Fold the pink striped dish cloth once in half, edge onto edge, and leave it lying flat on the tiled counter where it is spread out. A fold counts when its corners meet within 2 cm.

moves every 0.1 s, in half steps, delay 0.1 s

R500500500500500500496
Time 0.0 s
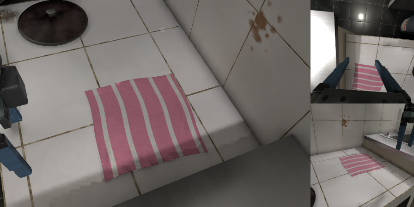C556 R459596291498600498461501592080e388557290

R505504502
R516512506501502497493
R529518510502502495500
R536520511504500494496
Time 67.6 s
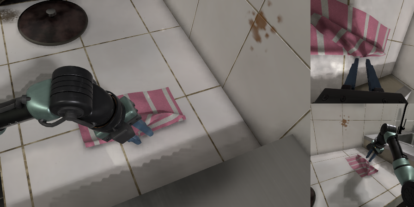C556 R504637318544588521579452538022e410615306

hold
hold
hold
R497500504498500501500
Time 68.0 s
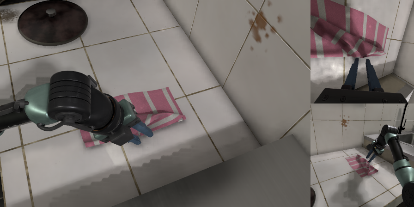C556 R504638319544587522579450535022e409615306

R497502508497500504500
R500502509496500506500
R501502506497500508500
R501502506496500511500
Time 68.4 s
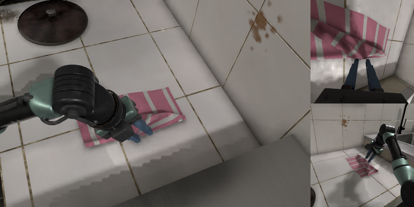C556 R504638320542588521581453536022e410615307

R502502504494500514500
R505502502494500514500
R506504504494500514500
R505502502494500512500
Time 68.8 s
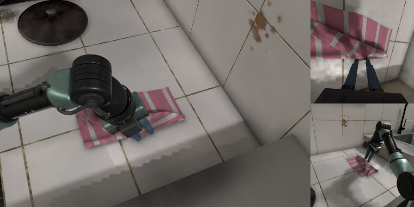C556 R505639321534593517585462537022e415610309

R505500502495500509500
hold
hold
hold
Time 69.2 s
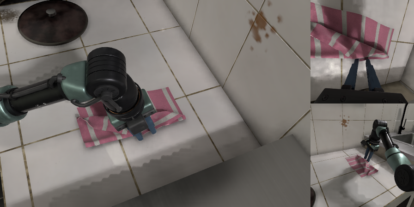C556 R506639321527595514587469538022e420606309

R497502499500500500493
R497504499500500500490
R497504499
R497502499
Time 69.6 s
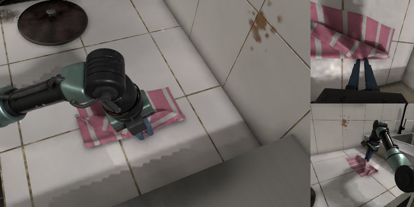C556 R505639321527595514587469538012e419606309

hold
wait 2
R499502498500500500497
R496502497
R496502497
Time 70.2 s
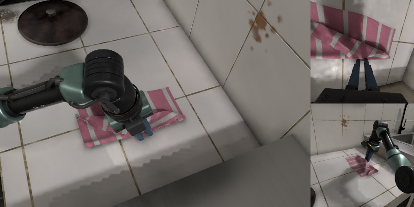C556 R505639321527595514587469538012e419607309

R496502497501500502494
R496504497501500502494
R496504497500500500494
hold
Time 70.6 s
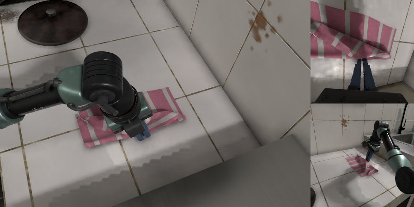C556 R504640320527595515587470538002e418607309

R500500500498500501495
hold
R500502500500500500500
hold
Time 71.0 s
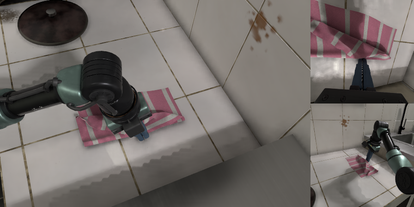C556 R504640320527595514587470539001e418607309

hold
R505498496500496500500
R509494491499494498500
R514490487496492497500
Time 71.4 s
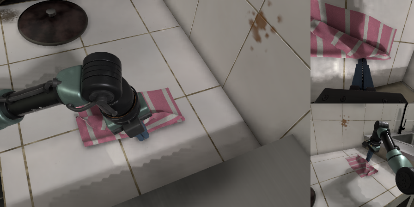C556 R504640320527595515587469540001e418607309

R516486483496488495500
R518482482495482494500
R519482484492476493500
R520480486489474492500
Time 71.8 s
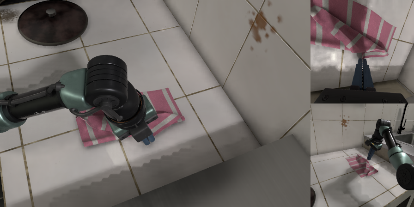C556 R507637316529595514581468548001e421605307

R520480486489474492500
R516480492490474494500
R516480497490474494500
R514480502489474492500
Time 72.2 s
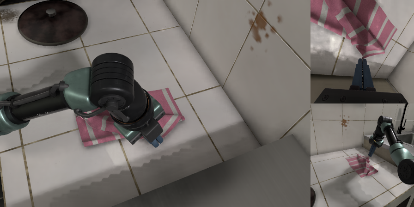C556 R512633313531594513568468566001e424603305

R513478505488474493500
R513476505488474494500
R512478503488474494500
R510482502491478495500
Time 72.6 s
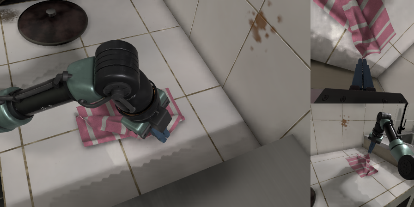C556 R515628313533594511552472581001e426600304

R506486504494486496500
R504494503496492500500
hold
R500500500500500500500
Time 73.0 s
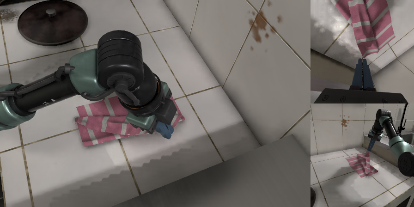C556 R517625314534594510541476588001e427598304

hold
R500500500
hold
R503492501499496498500
R504480503496492497500
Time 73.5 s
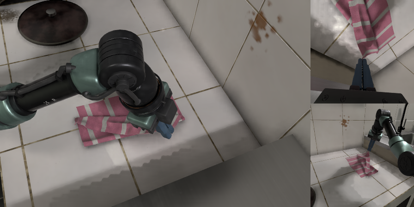C556 R517625314534594510541476588001e427598304

R504470505494488496500
R508464507492486497500
R509466509490484498500
R508470512490484498500
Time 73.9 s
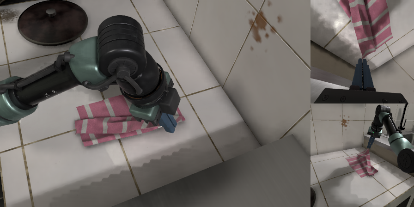C556 R518619315535593509533478592001e429595304

R507476514491482495500
R506480517488480494500
R507484519486478494500
R507484523486478494500
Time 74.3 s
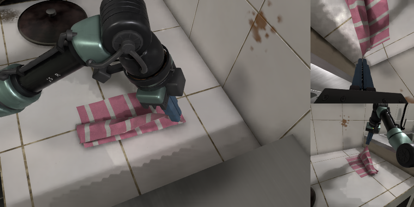C556 R520613317537593507519485597001e431592305

R503486530486476494500
R502490532484476494500
R500496529487482495500
R497498521492486497500
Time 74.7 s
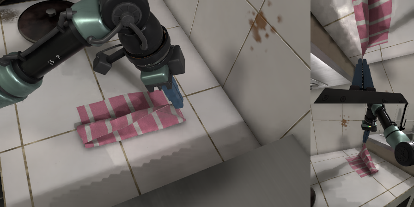C556 R521610323540591503501497600001e432590307

R498500510496492497500
R499500503
hold
hold
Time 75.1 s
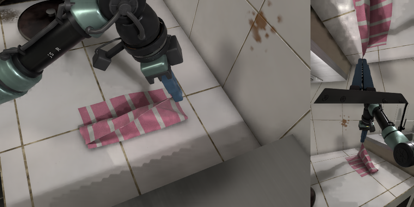C556 R521610326542591502495501600001e431591308

hold
R500498509497496499500
R498496519491492495500
R501502520485486492500
R503512516482482491500
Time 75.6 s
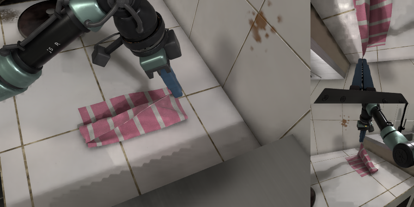C556 R521609329544590499491505599001e431591309

R505526511481482489500
R503536507481482489500
R504538509480484490500
R506534513478486491500
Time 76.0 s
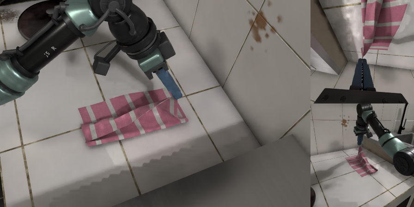C556 R522615331551586493478521595001e428596309

R502532519478488491500
R497530526478488491500
R494528529479488493500
R494526529479490493500
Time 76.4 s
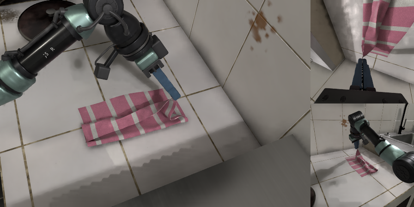C556 R522622336558580484471538588001e425599310

R495518527483492493500
R495512522488494494500
R496506511495496498500
R499502503
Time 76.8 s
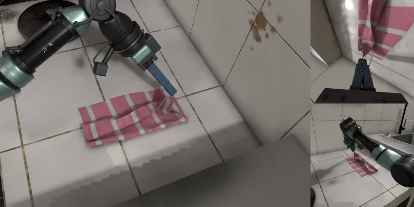C556 R521625341563575479469549581001e423601312

hold
hold
hold
hold
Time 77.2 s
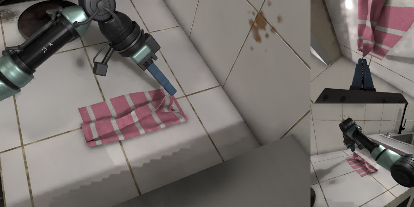C556 R521625341563575479468549581001e423601312

R500502504495498498500
R500506513488496497500
R500510522482494495500
R499512525478492495500
R501512524477490493500
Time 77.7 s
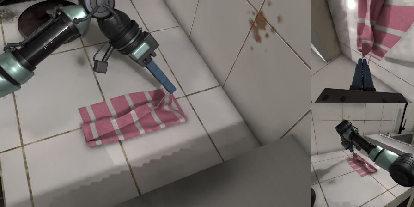C556 R521626343564573476467554577001e423600314

R501512524477490493500
R500516522475490494500
R500516522475490494500
R499514521475490494500
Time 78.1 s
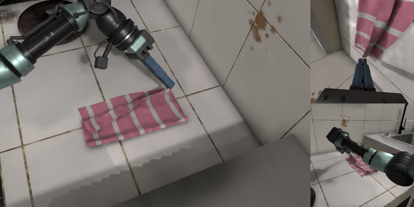C556 R521629350570564467465570562001e422599319

R499514521476492496500
R499520521476492496500
R498520519476492496500
R498518514480492496500
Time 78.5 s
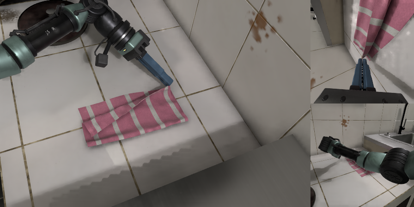C556 R521633354574554461464582545001e422595325

R499512512486494498500
hold
hold
hold
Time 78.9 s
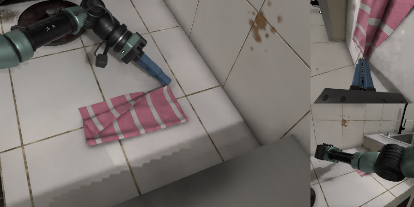C556 R521635357577548458464587534001e421592330

hold
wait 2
R501502502
R501504502500500500514
R503502501500500500512
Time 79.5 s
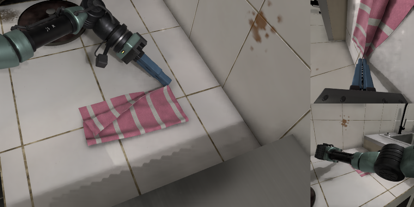C556 R521636357577548458464587534001e421592330

R502500499
R500504500
R502500499
R502500504
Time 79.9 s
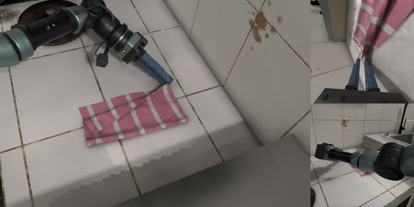C556 R521635357577548458464587534013e421592330

R498500510
R491496518
R485492520
R489492514
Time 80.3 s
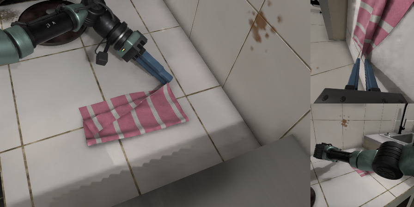C556 R521635359577548458464587534013e421590331

hold
hold
hold
R488490503508500498500
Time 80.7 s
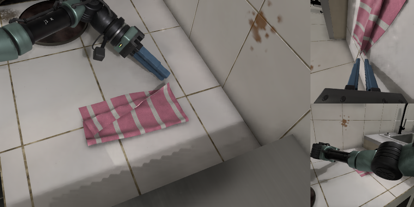C556 R519634361577548458464587534013e420591332

R477480507517498498500
R464476504524498499500
R456472501530500497500e482556444
R451476495534502497500
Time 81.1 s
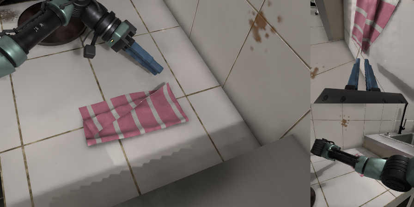C556 R513630361578553466464581546013e418600324

R448484485535504499503
R446488475535508499500
R443488474535510499500
R441490475536508501500
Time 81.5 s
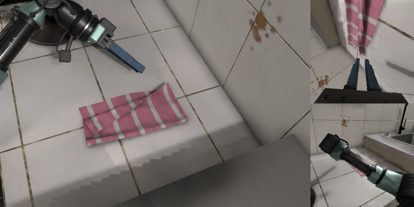C556 R501626357577560479467566567016e411612313

R441492475538508500500
R443494474538510500500
R444496476536510501500
R449498476536510501503
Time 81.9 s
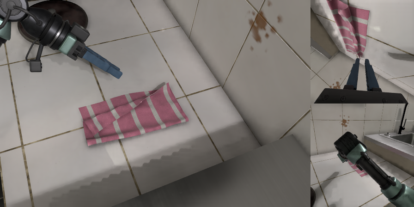C556 R488625351576564492472544585016e399621306

R450500480536510501500
R450500475534512501500
R451502468533514504500
R453504463532514507500
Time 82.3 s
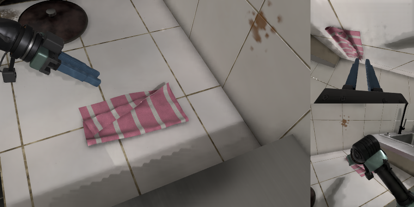C556 R476625345576565503479519596019e386627301

R458504458532516507500
R463504456533516504500
R468504456533516504503
R473502458532514507500
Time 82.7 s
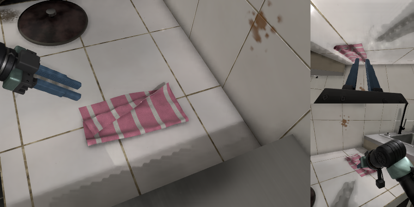C556 R467626336574566512490493599019e371630297

R479502461532514507500
R484504463532516507500
R489506463532518507500
R492508464530520508500
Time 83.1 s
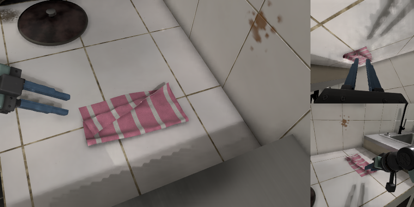C556 R462627328572566520502469595022e360630295

R492510466530520508500
R498510468530518508500
R500510467530518508500
R502510472526516508500
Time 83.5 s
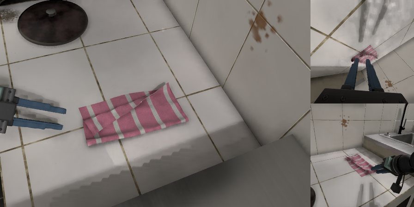C556 R461629321572565524516450585022e353629295

R504508480519512507500
R505504491
R503502496503502501500
hold
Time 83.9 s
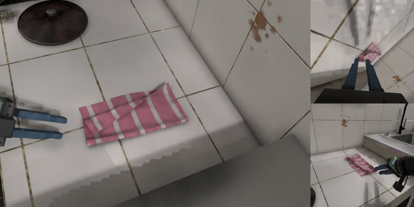C556 R462631317571564527526439575022e352628295

hold
R503502501504504503500
R505502502510508506500
R508502503519512511500
R512504506523514516500
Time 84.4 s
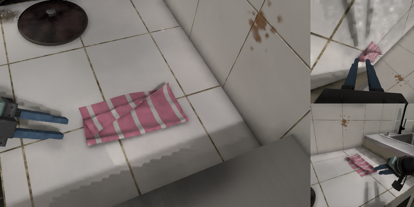C556 R462631317571565527530437572022e353629295

R513504505525516515500
R513504505525516515500
R513506505525516515500
R513506505525516515497
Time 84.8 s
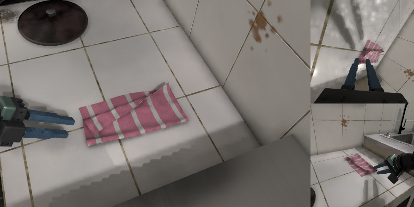C556 R465632319567567532545430555022e359629295

R511508504523516516500
R513508505523516516500
R513508505524516517500
R514510502522518518500
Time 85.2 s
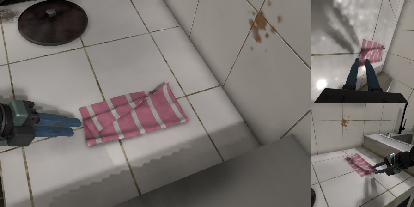C556 R467634320564569535557427538019e365630295

R515512504520518519500
R513512505520516519500
R511510504519512516500
R508508503511508510500
